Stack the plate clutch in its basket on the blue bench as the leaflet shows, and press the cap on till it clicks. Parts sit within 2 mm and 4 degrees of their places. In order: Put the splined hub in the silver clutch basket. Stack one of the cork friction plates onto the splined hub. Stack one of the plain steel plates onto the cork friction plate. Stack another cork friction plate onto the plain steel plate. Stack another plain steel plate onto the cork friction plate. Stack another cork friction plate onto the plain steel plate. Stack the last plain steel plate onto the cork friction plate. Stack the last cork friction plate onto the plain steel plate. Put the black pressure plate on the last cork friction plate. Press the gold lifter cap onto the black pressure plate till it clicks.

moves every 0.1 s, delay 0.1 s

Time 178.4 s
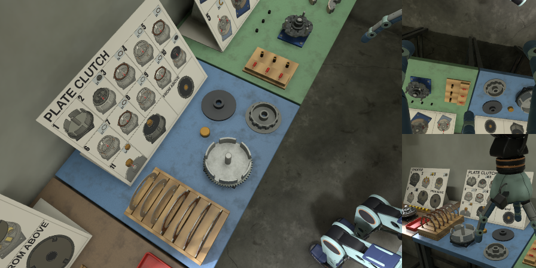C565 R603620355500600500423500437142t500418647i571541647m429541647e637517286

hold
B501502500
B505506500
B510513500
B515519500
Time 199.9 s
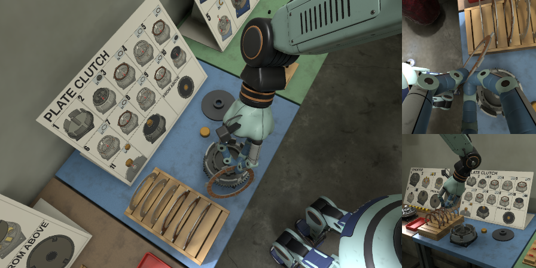C565 R511637297478579443466548581000t500491646i502504644m496504645e569524293

R505508514487513500500
R505508514488513500500
R505508514488513500500
R505508513488513500500
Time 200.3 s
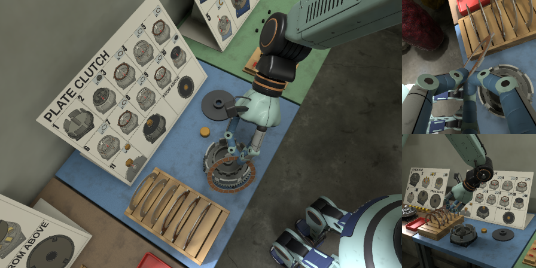C565 R513640302465568435481563575000t500491646i502504644m496504645e568530302

R506507513488512500500
R506507513487513500500
R506507513487513500500
R507507513488513500500
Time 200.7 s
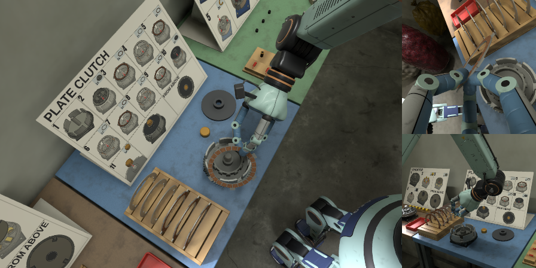C565 R515643308452554431494576564000t500491646i502504644m496504645e568536312

R507508513488513499500
R506508512488513499500
R505508512487513500500
R505509511487513500500
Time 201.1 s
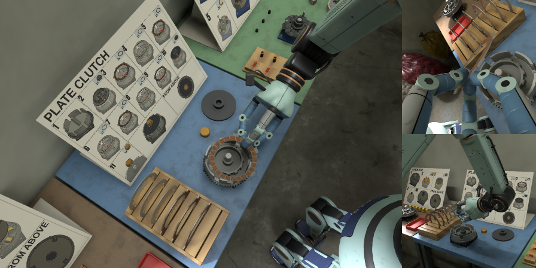C565 R517646313438542433506587549000t500491646i502504644m496504645e571542321

R504512509488513500500
R503514506488513500500
R502518503488513500500
R501519501488513500500
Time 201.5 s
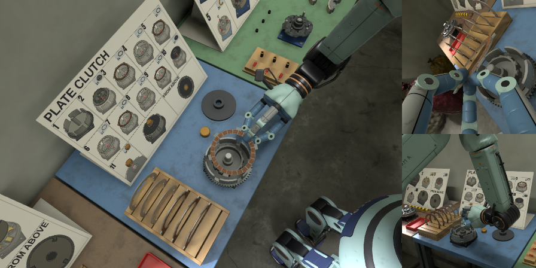C565 R519651317426529440513595530000t500491646i502504644m496504645e572551329

R500518500489511500500
R501515500491509500500
R501511499494507499500
R501508499496505499500
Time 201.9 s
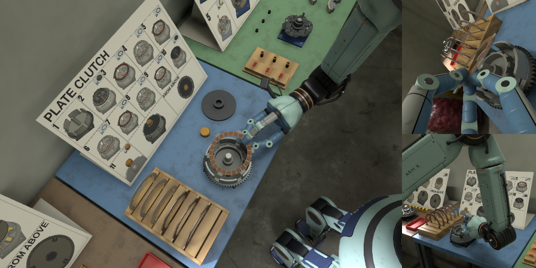C565 R519658317417520448516598513000t500491646i502504644m496504645e572560335

hold
R500501500499501500500
hold
hold
